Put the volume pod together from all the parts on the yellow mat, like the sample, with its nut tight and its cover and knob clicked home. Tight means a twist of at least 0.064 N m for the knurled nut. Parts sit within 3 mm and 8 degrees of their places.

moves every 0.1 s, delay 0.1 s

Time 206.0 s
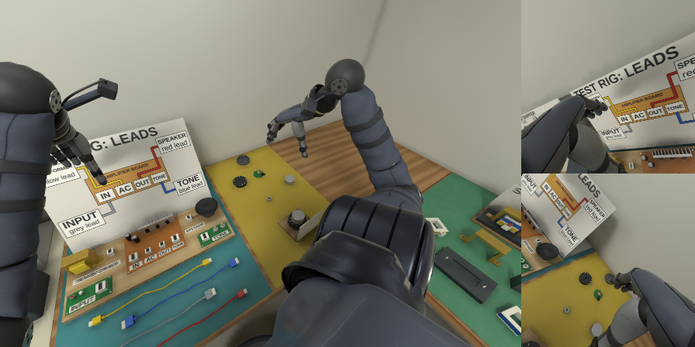C543 R515582369500600500422500562096t515488623i521606624m504606625r487607622l472604602e581593330 L402573336500600500578500438096t515512623i521394624m504394625r487393622l472396602e415576258

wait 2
Ri501500500r500489501l500498501
Ri502500500m501500500r500458494l502476507
Ri502500500m502500500r502437467l506446496
Rr503449447l507439468
Rr502476457l505461455
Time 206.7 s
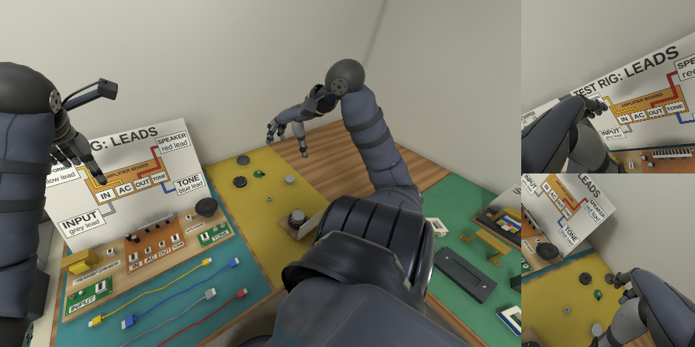C543 R515582369500600500422500562096t515488623i523605624m505606625r488563614l474577609e581593330 L402573336500600500578500438096t515512623i521394624m504394625r487393622l472396602e415576258

Rl501489465
Rr500500496l500501484
Rt500501500i501498501m500499500r500501495
R498500504500502500500t500509501i500492501m500491500l501500497e503495500
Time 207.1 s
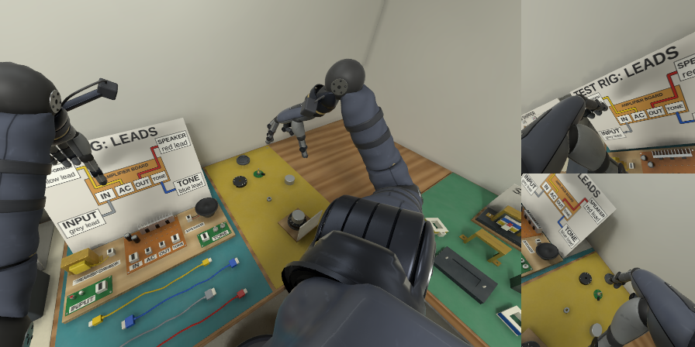C543 R515582369500600500422500562096t515488623i523606624m506606625r490539571l478539563e581593330 L402573336500600500578500438096t515512623i521394624m504394625r487393622l472396602e415576258

R495501509500505500500t500511501i500493501m500488500e508488501
R491503515500508500500t500508501i500495500m500490500
R489505518500510500500t500505500i500496500
R487506520500512500500t500501500i500498500m501500500
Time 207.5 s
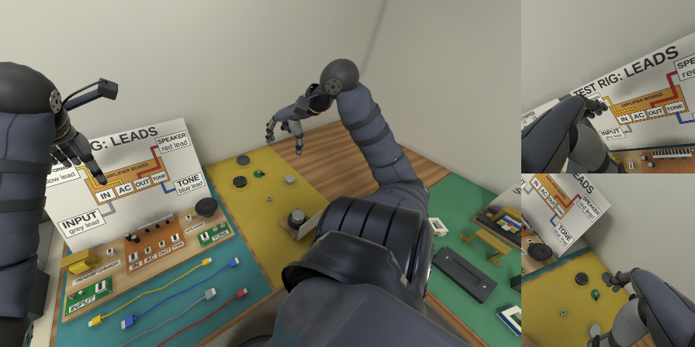C543 R513582373500600500427500569082t515498624i523597625m506594625r490540567l479539560e582588332 L402573336500600500578500438096t515512623i521394624m504394625r487393622l472396602e415576259

R487508522501513500500t500507501i500498501m500497500r500500499l500500499
R486510523501514500500t500501500i500498500m500499500e500482509
R484511525500515500500
R483512526500515500500
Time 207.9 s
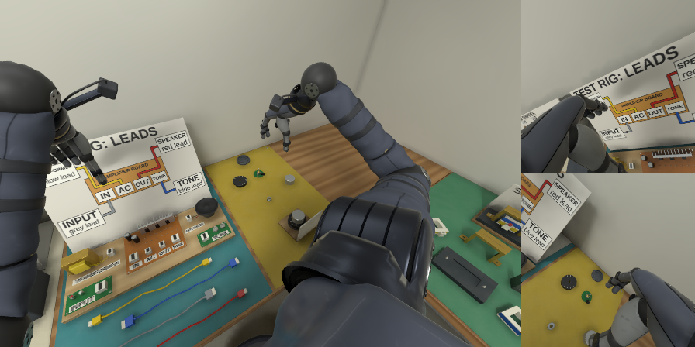C543 R507586383500600500442501582076t515502625i523594626m506593625r490540566l479539559e582580337 L402573336500600500578500438096t515512623i521394624m504394625r487393622l472396602e415576259

R482513527501516501500
R481515526501517501500
R482517526501517500500
R483519526500517500500
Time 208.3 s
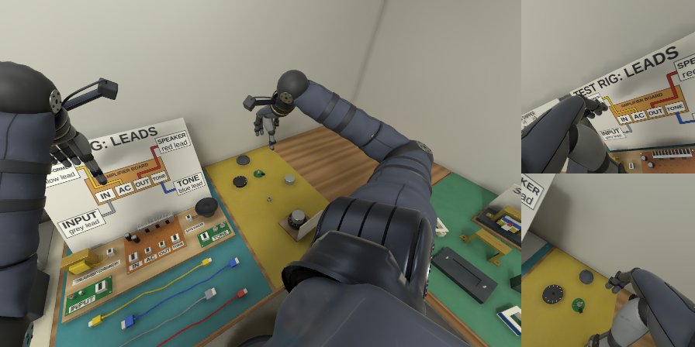C543 R500591393500600499461501592077t515501624i523593626m506593625r490540566l479539559e580570342 L402573336500600500578500438096t515512623i521394624m504394625r487393622l472396602e415576258

R483520526500518501500
R484519525501518501500
R484519524501517500500
R484520522501516500500
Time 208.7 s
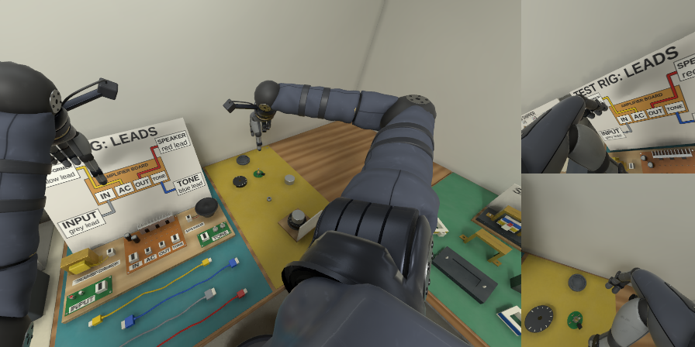C543 R493600404500600499485501599077t515501624i523593626m506593625r490540566l479539559e572547349 L402573336500600500578500438096t515512623i521394624m504394625r487393622l472396602e415576258

R484520520500516500500
R485520518500515501500
R487519517501514501500
R489518515501513500500
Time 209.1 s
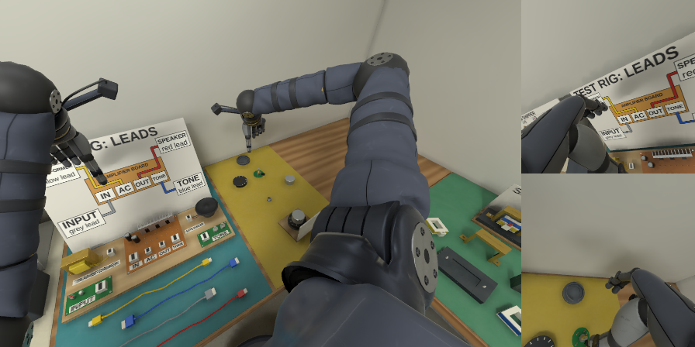C543 R487609413500600499509501600077t515501624i523593626m506593625r490540566l479539559e553533355 L402573336500600500578500438096t515512623i521394624m504394625r487393622l472396602e415576258

R489516513500512500500
R490515511500510500500
R491515509500509500500
R494511506501506500500e479500502
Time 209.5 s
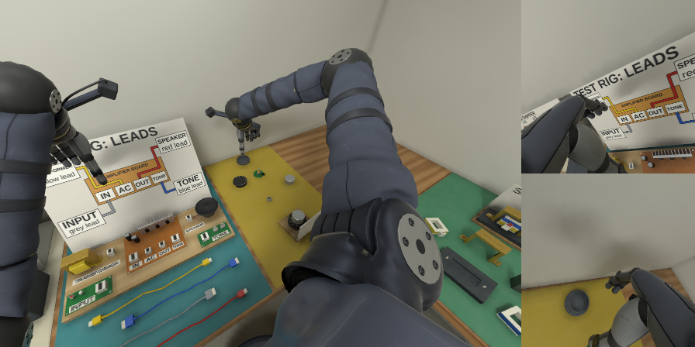C543 R482616419500600499526500596077t515501624i523593626m506593625r490540566l479539559e538532358 L402573336500600500578500438096t515512623i521394624m504394625r487393622l472396602e415576258

R498504503
hold
hold
hold
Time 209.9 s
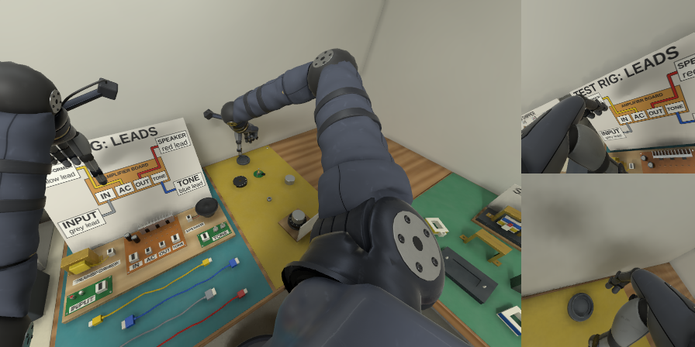C543 R480619421500600500532500595077t515501624i523593626m506593625r490540566l479539559e533532359 L402573336500600500578500438096t515512623i521394624m504394625r487393622l472396602e415576259

hold
R498503502t500501500
R496506504t500506501i500498500m500497500
R495509505t500502500i500497500m500498500
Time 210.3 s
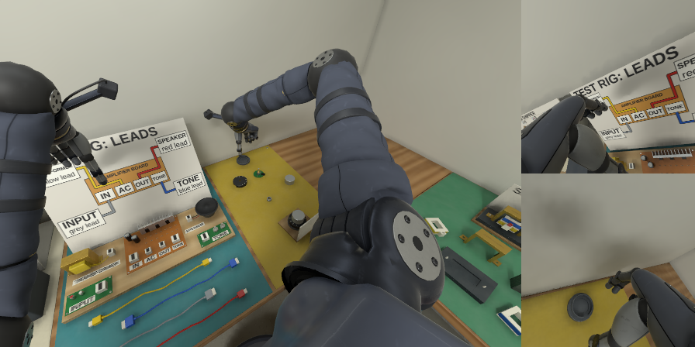C543 R480619422500600500532500595077t515501624i523593626m506593625r490540566l479539559e532533359 L402573336500600500578500438096t515512623i521394624m504394625r487393622l472396602e415576258

R495511506t500506500m500497500e485502501
R496514506t500499500m501500500
R495516506t500498500e483505501
R496517504m500501500
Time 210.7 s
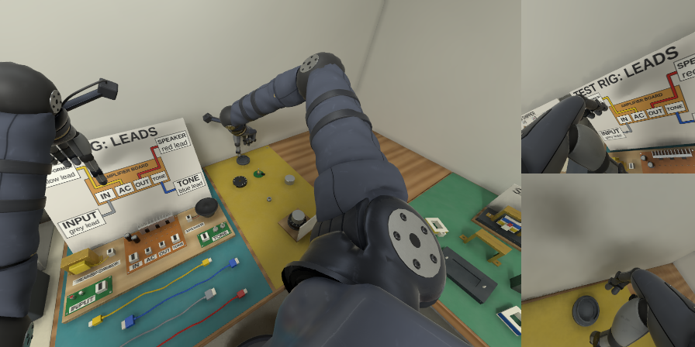C543 R478625424500600500531500595070t515505625i523591626m507590625r490540566l479539559e525535360 L402574336500600500578500438096t515512623i521394624m504394625r487393622l472396602e415576258

R497517503e478500498
R498516502e471494495
R498512501e465491493
R499510499e465491491
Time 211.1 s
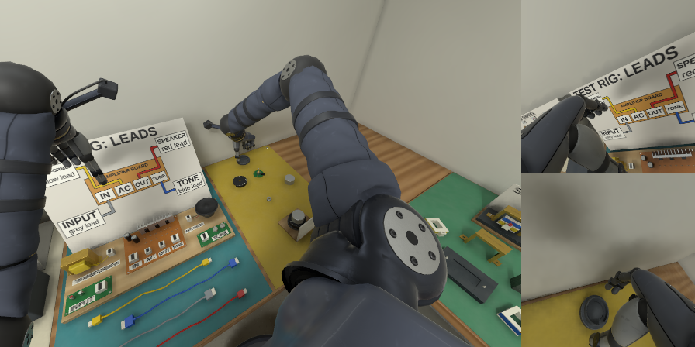C543 R477632426500600500531500595073t515503625i523591626m506591625r490540566l479539559e517535359 L402573336500600500578500438096t515512623i521394624m504394625r487393622l472396602e415576258

R500506500501501500500e469492490
R501502501
hold
R501500500
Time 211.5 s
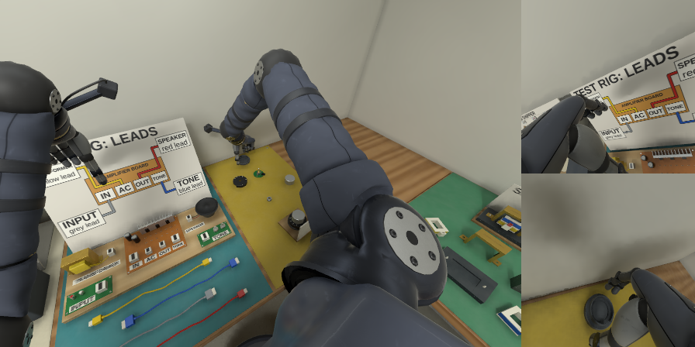C543 R477635426500600501532499595073t515503625i523591626m506591625r490540566l479539559e506532356 L402573336500600500578500438096t515512623i521394624m504394625r487393622l472396602e415576259

hold
hold
R500499499 L500502499
Re499500498 L500505499e500505500
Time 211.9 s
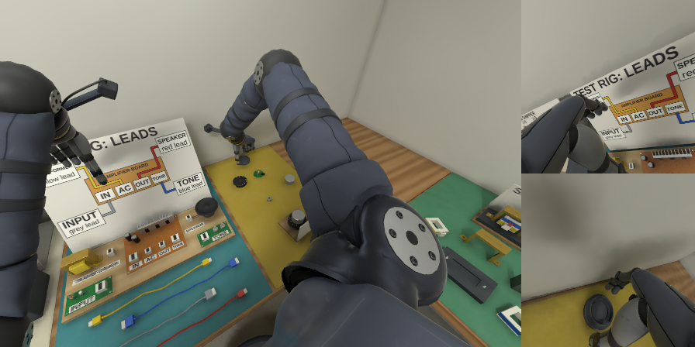C543 R477635426500600501532499595073t515503625i523591626m506591625r490540566l479539559e506532356 L402573336500600500578500438096t515512623i521394624m504394625r487393622l472396602e415576258

R500499500e500501497 L500509500e500509500
Re503503498 L500512500e500512500
Re506504498 L500514500e500515500
Re507506497 L500517500e500518500
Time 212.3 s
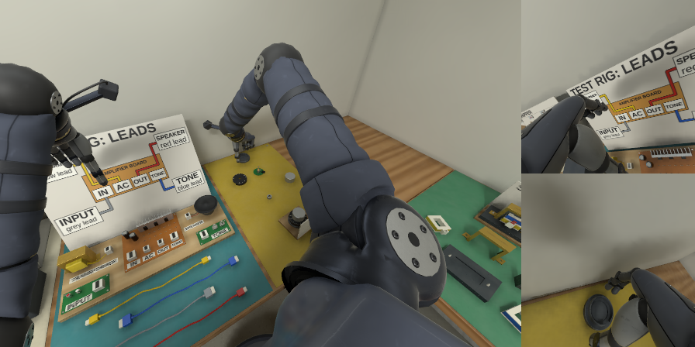C543 R477631426500600501532499595073t515503625i523591626m506591625r490540566l479539559e506529355 L402574336500600500578500438096t515512623i521394624m504394625r487393622l472396602e415576258

Re507507497 L500519500e500520500
Re508507497 L500519500e500520500
Re507508497 L500520499e500520500
Re507508496 L500519499e500520500
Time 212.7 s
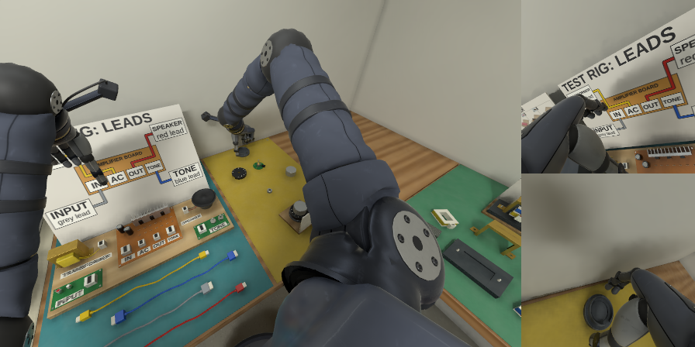C543 R477622426500600501532499595073t515503625i523591626m506591625r490540566l479539559e509523354 L402574336500600500578500438096t515512623i521394624m504394625r487393622l472396602e415575258

Re507508497 L500518500e500518500
Re506507497 L500515500e500515500
R500500500e504506497 L500513500e500513500
Re503505498 L500510499e500510500
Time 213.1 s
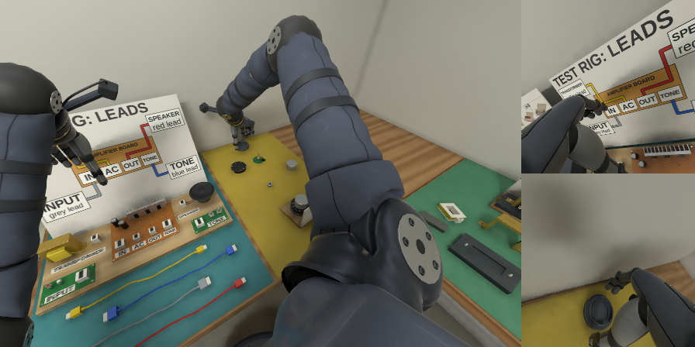C543 R477615426500600501532499595073t515503625i523591626m506591625r490540566l479539559e512519352 L402574336500600500578500438096t515512623i521394624m504394625r487393622l472396602e415576258

R500500500 L500506499
hold
hold
hold
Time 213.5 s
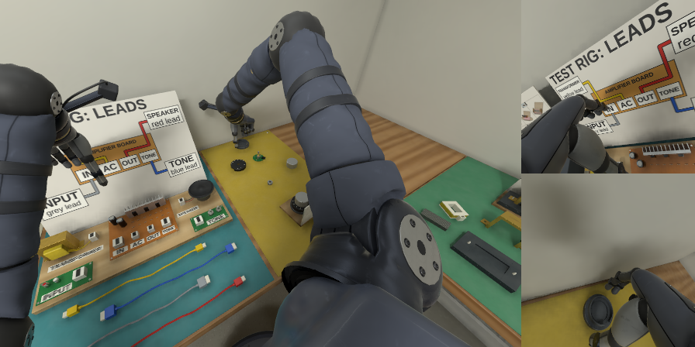C543 R477613426500600501532499595073t515503625i523591626m506591625r490540566l479539559e512518352 L402574336500600500578500438096t515512623i521394624m504394625r487393622l472396602e415577258

hold
R500502500e502503501 L500500500
R501504500
R501505500501499500500e505506503
R501504500
R501504500e506506504
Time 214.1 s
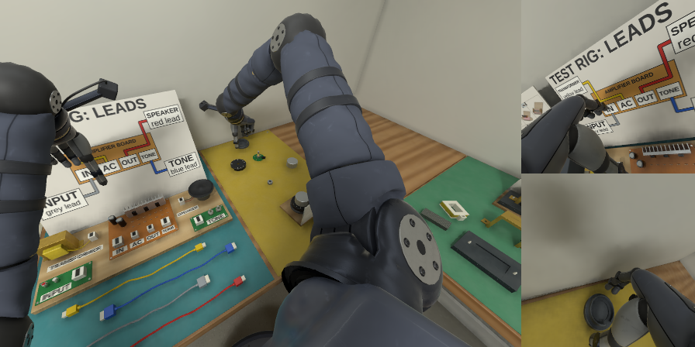C543 R477614426500600502531498595073t515503625i523591626m506591625r490540566l479539559e514519353 L402573336500600500578500438096t515512623i521394624m504394625r487393622l472396602e415576258

R500503500
R500503500e505506504
R500502500
R500502500e506505503
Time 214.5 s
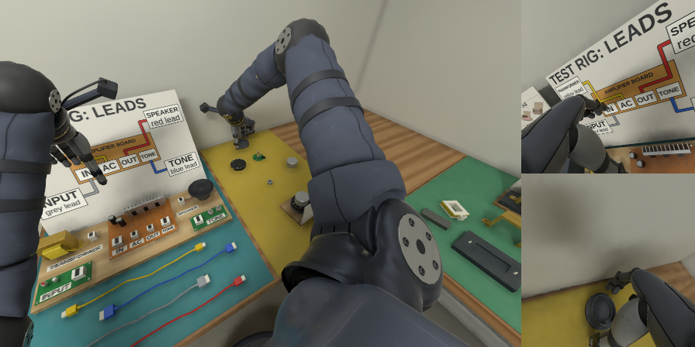C543 R477615426500600502531498595073t515503625i523591626m506591625r490540566l479539559e516521354 L402573336500600500578500438096t515512623i521394624m504394625r487393622l472396602e415576259

R500501500
R501501500e506505503
R501501500e507505503
Re506505503
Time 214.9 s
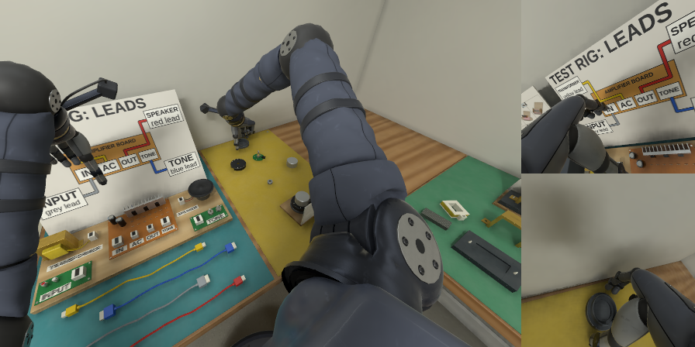C543 R477615426500600502531498595073t515503625i523591626m506591625r490540566l479539559e519523355 L402573336500600500578500438096t515512623i521394624m504394625r487393622l472396602e415576259

R500501499e505504503
R500501499
R500501500e504505502
R500501500
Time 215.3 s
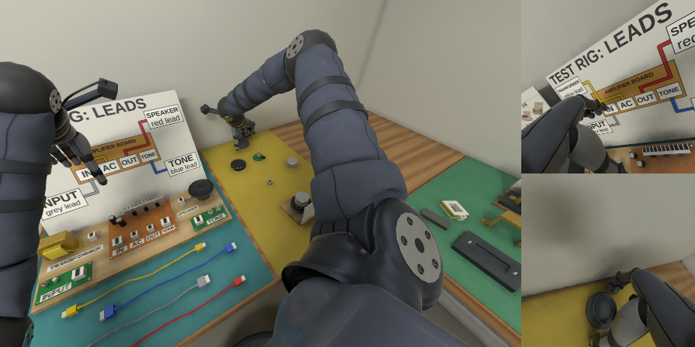C543 R477616426500600502531498595073t515503625i523591626m506591625r490540566l479539559e520525356 L402574336500600500578500438096t515512623i521394624m504394625r487393622l472396602e415576258

R500501500
R499500500
hold
R499501500
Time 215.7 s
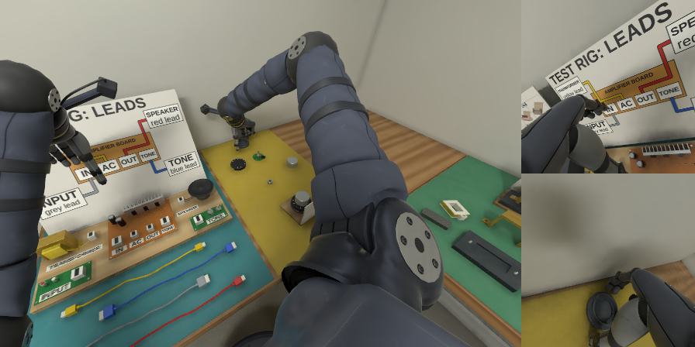C543 R477616426500600502531498595073t515503625i523591626m506591625r490540566l479539559e521525356 L402573336500600500578500438096t515512623i521394624m504394625r487393622l472396602e415576258

hold
R500501499
R500501499
hold
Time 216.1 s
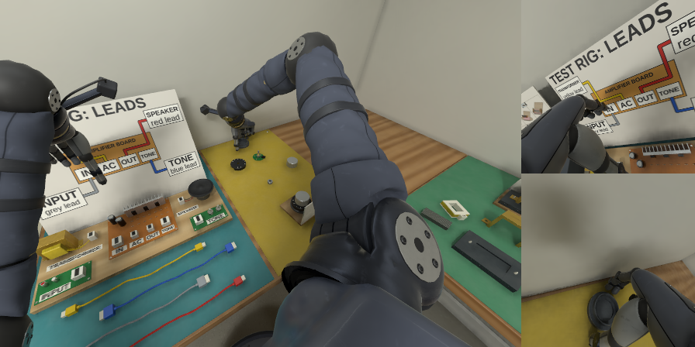C543 R477617426500600502531498595073t515503625i523591626m506591625r490540566l479539559e521526356 L402573336500600500578500438096t515512623i521394624m504394625r487393622l472396602e415576258

R500501500500500499500
hold
hold
Rt500504500i500496500m500495500
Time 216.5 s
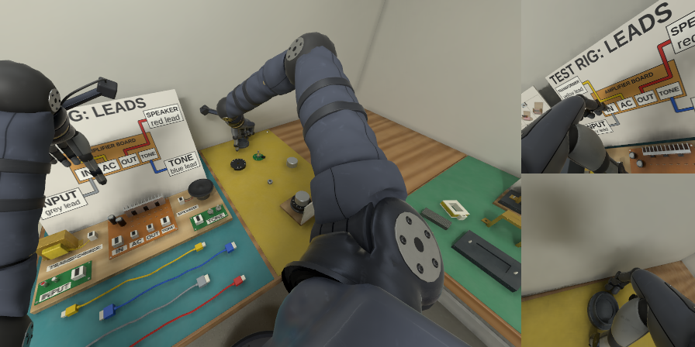C543 R477617426501600502531498595073t515503625i523591626m506591625r490540566l479539559e520526357 L402573336500600500578500438096t515512623i521394624m504394625r487393622l472396602e415576259

Rt500511500i500489500m500488500
Rt500511500
Rt500504500i501500500m500499500
Rt500507500i500500499m500500499r500501498l500500499
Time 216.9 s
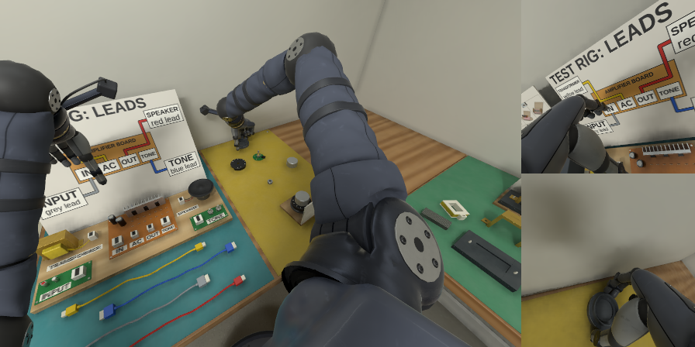C543 R477617426501600501531498595059t515508625i523582626m506582626r490540566l479539559e520526357 L402573336500600500578500438096t515512623i521394624m504394625r487393622l472396602e415576259

Rt501515499i500497500m500497499r500500497l501500497
Rt501522497i499489499m500490498r500500497
Rm500490498r500500497l501501497
Rt501521497i499489499m500488498r500500497
Rr500500497l500500498
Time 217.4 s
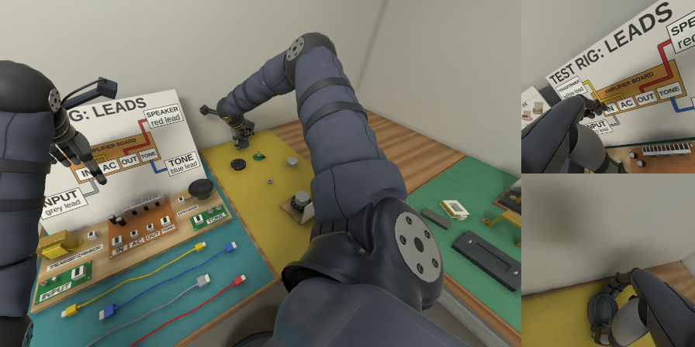C543 R477617426501600502531498595054t515512624i524581625m506581625r490540562l479539556e520526357 L402573336500600500578500438096t515512623i521394624m504394625r487393622l472396602e415576259

Rt501520497r500500497l500500498
Rt501519498i499491500m500491499l500500498
R501500500t501517498i499493499m500492499r500501498l500501498
R500495500t500516498r500501498l500501498
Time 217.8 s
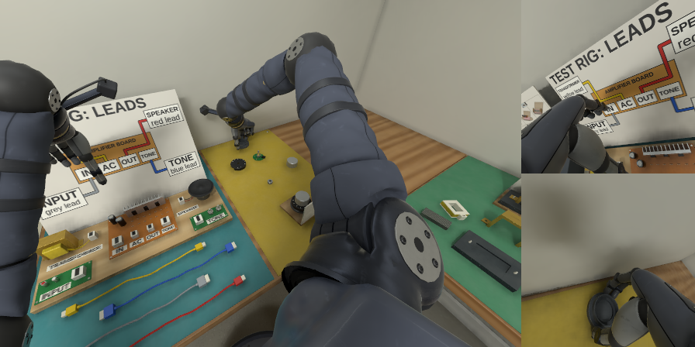C543 R477617426501600502531498595054t515512624i524580626m506581625r490540559l479540553e520526357 L402573336500600500578500438096t515512623i521394624m504394625r487393622l472396602e415576259

R500489500t500515499m500492499
R500484499t500512499i500496500m500495499r500501499l500501499
R501482497t500508499i500496500m500495499l500501499
R501481493t500491501i501505501m500505501r500499509l501498508
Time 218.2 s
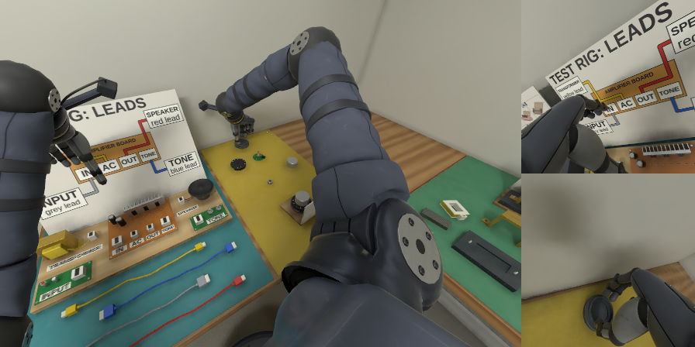C543 R477611426501600502531498595034t516524623i523574625m506574624r490541557l478541551e522522355 L402573336500600500578500438096t515512623i521394624m504394625r487393622l472396602e415576259

R502481489
R500504502
hold
hold
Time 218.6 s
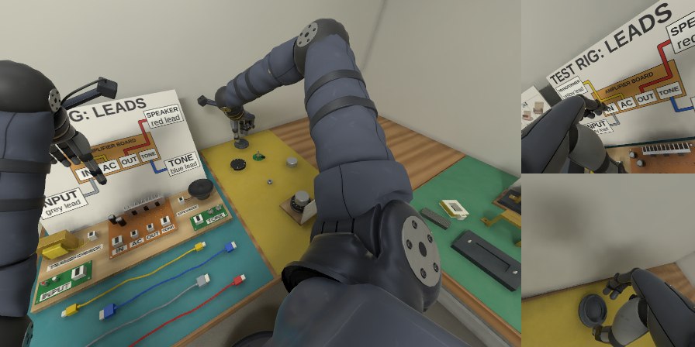C543 R477610425501600502531498595049t515515625i524579625m506579625r490540566l479539559e523522356 L402573336500600500578500438096t515512623i521394624m504394625r487393622l472396602e415576259

hold
hold
R500499499t500495500i500505500m500505500
R499502502499500501500t500490500i500510500m500510500
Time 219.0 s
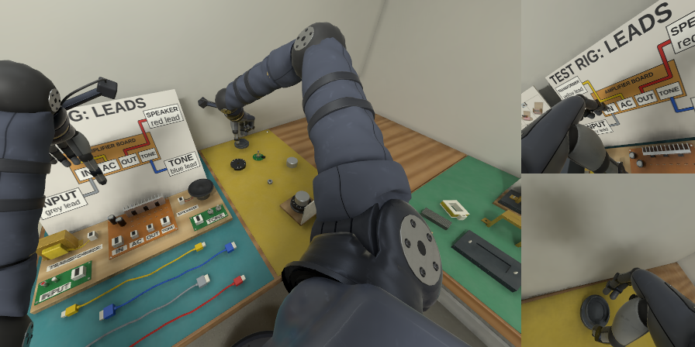C543 R477610425501600502531498595050t515514625i524579626m506579625r490540566l479539559e523522356 L402573336500600500578500438096t515512623i521394624m504394625r487393622l472396602e415576259

R499503503498500501500
R500504501
R500505499m500502500
R500506499
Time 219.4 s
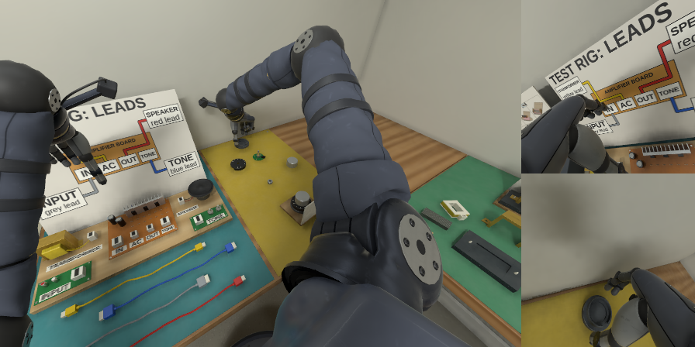C543 R477611426500600500531500595069t515505625i524589626m506589625r490540566l479539559e523523356 L402573336500600500578500438096t515512623i521394624m504394625r487393622l472396602e415576258

R500506500
R500506500
R500505499
R500505499
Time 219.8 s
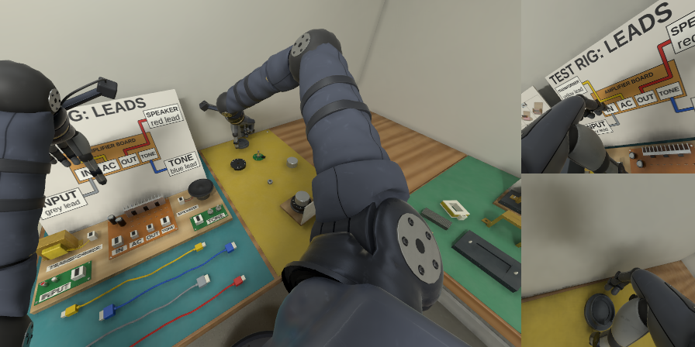C543 R477614426500600500531500595069t515504625i524589626m506589625r490540566l479539559e522524356 L402573336500600500578500438096t515512623i521394624m504394625r487393622l472396602e415576258

R500504499
R500503500
R500502500
R500501500
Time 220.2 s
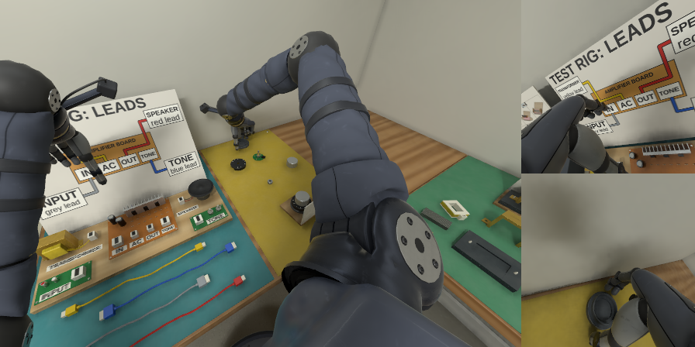C543 R477616426500600500531500595069t515504625i524589626m506589625r490540566l479539559e522525356 L402573336500600500578500438096t515512623i521394624m504394625r487393622l472396602e415576259

hold
R500501500
R499501500
hold
R499500500
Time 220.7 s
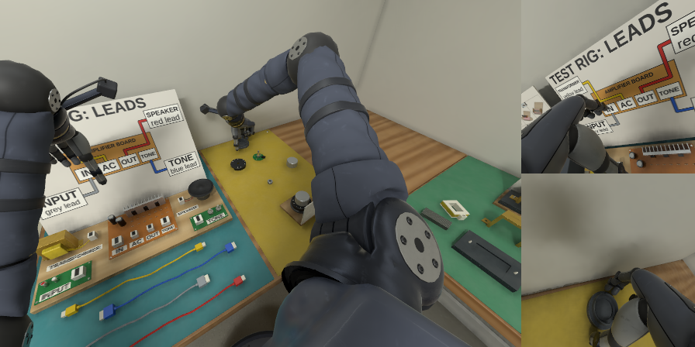C543 R477616426500600500531500595069t515504625i524589626m506589625r490540566l479539559e521526357 L402573336500600500578500438096t515512623i521394624m504394625r487393622l472396602e415576259

R500501500
hold
R501502500
hold
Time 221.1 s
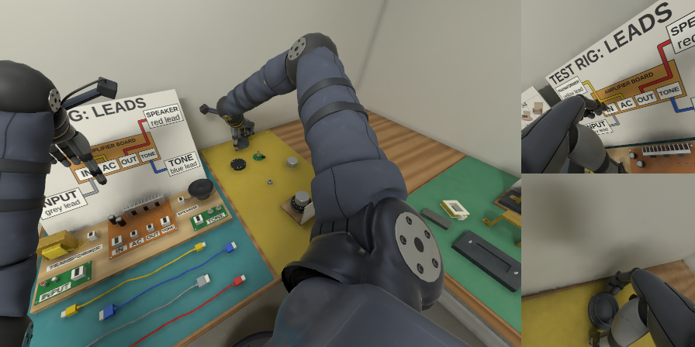C543 R476617426500600500531500595069t515504625i524589626m506589625r490540566l479539559e521526357 L402573336500600500578500438096t515512623i521394624m504394625r487393622l472396602e415576259

hold
R500502500
hold
R500502499
R500500500
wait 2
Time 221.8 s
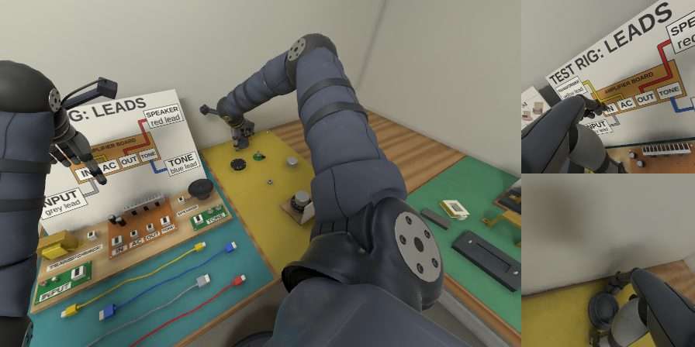C543 R477617426500600500531500595069t515504625i524589626m506589625r490540566l479539559e521526357 L402573336500600500578500438096t515512623i521394624m504394625r487393622l472396602e415576259

Rm500501501
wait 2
Rt500507500i500493500m500495500
Rt500510500i500490500
Rt500504500i500496500
R500501499t500503500m500495500
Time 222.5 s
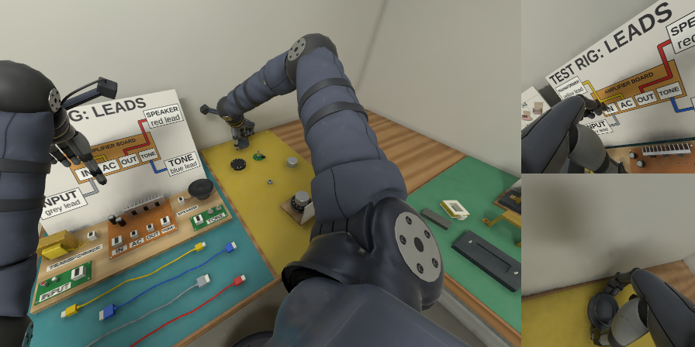C543 R477617426500600500531500595058t515511625i524582626m506586626r490540566l479539559e521526357 L402573336500600500578500438096t515512623i521394624m504394625r487393622l472396602e415576259

Rt500498500m500495500
Rm500495500
Rm500495500
Rt500506500i499497500m500497500
Rt500513499i499494500m500494499r500500497l500500498
Rt501519498i499491499m500491498l500500497
Rt501516498r500500497l501500497
Rt501517498i499490499m500490498r500500497l501501497
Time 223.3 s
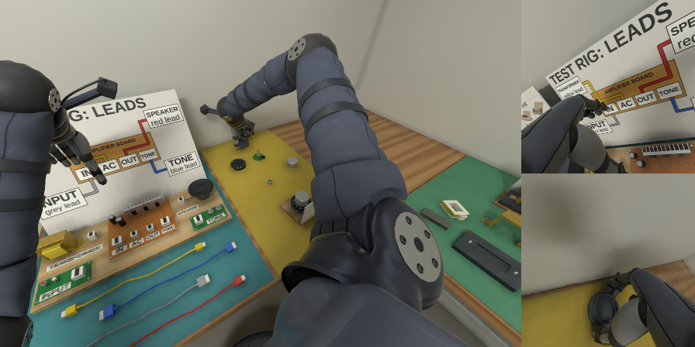C543 R477617426500600500531500595054t515513625i524582626m506583625r490540564l479539558e521526357 L402573336500600500578500438096t515512623i521394624m504394625r487393622l472396602e415576259

Rr500500497
Rr500500497l500500498
Rr500500497l500500498
R501500500
R503500500
